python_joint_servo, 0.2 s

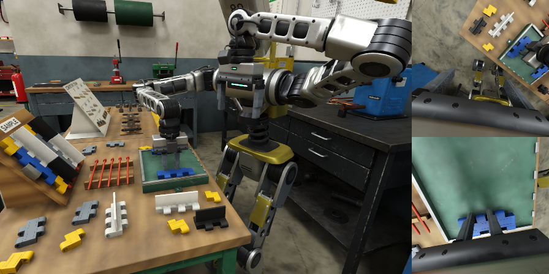R joints 80 25 -90 105 -100 89 15, 388 -48 44, -1 0 -100, -91 41 1, 29. L joints 122 48 -88 123 123 -99 78, 304 156 277, 0 0 -100, 0 -100 0, 110. Torso joints 410. Base. Camera 773 540 412, -64 -69 -34, -74 67 2
right.servo_j([1.392, 0.433, -1.567, 1.841, -1.740, 1.547, 0.263])
right.gripper.move(0.029)
left.servo_j([2.136, 0.837, -1.537, 2.151, 2.143, -1.731, 1.369])
left.gripper.move(0.110)
torso.move(0.410)
base.move(0.000, 0.000, 0.000)

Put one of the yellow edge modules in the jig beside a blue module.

right.servo_j([1.393, 0.433, -1.566, 1.841, -1.738, 1.549, 0.264])
right.gripper.move(0.034)
left.servo_j([2.133, 0.837, -1.536, 2.153, 2.140, -1.730, 1.361])
